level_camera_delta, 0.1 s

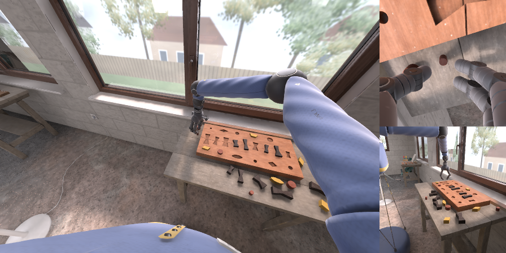R 56 728 700, 0 100 0, -60 0 -80, 35, tips 0 -29 176, 15 28 178, -15 28 178. Base. Camera 793, 0 71 71, 100 0 0

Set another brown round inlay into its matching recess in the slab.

R500504500500500500498t500502500i500498500m500498500 B500500500
